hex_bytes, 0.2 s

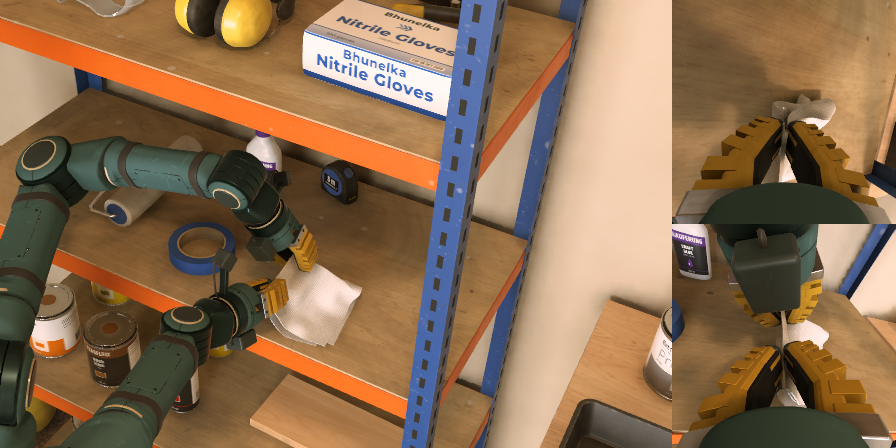R -58 989 1056, 56 26 79, 80 -40 -44, 2. L -17 988 1127, 47 87 11, 81 -38 -45, 2. Camera 2006, 3 63 78, 100 -4 0

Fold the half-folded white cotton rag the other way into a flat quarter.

8E697A7DA7FF7AF77FF9386096674479D7A97C0FA7
